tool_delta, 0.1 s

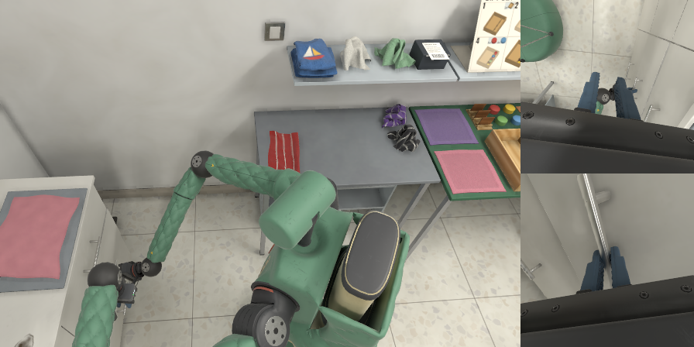R -610 1663 676, -90 43 -7, -43 -90 -3, 12. L -398 1239 417, 0 100 0, -100 0 4, 23. Base. Camera 2120, 2 79 61, 100 -3 0

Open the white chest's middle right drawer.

R501493482500500499489 L500500500 B500500500
